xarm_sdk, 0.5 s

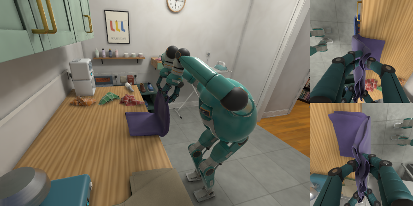R 493 10 1115, 21 5 -98, -98 0 -21, 0, tips 0 -9 146, 12 7 148, -12 7 148. L 495 127 1114, 21 -6 -98, 98 0 21, 0, tips 0 10 146, 12 -5 148, -12 -4 147. Base. Camera 753 778 1433, -24 -86 -44, -97 25 3
right.set_servo_cartesian([493.2, 10.4, 1114.9, -167.6, 2.9, -89.6])
right.set_gripper_position(0)
right.move_thumb(0.0, -9.0, 145.7)
right.move_index(11.5, 6.9, 147.7)
right.move_middle(-11.5, 6.8, 148.0)
left.set_servo_cartesian([495.5, 127.1, 1114.0, 168.1, 3.4, 89.5])
left.set_gripper_position(0)
left.move_thumb(0.0, 9.7, 145.6)
left.move_index(11.5, -5.0, 148.1)
left.move_middle(-11.5, -4.5, 146.8)
base.move(0.0, 0.0, 0.0)

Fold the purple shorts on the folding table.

right.set_servo_cartesian([558.4, 9.9, 1111.0, -172.0, 2.7, -89.8])
right.move_thumb(0.0, 20.6, 127.9)
right.move_index(11.5, -17.6, 133.9)
right.move_middle(-11.5, -18.5, 134.0)
left.set_servo_cartesian([559.8, 127.4, 1111.1, 172.0, 3.4, 89.7])
left.move_thumb(0.0, -19.8, 127.8)
left.move_index(11.5, 20.2, 133.9)
left.move_middle(-11.5, 17.2, 134.5)
base.move(0.2, 0.0, 0.0)
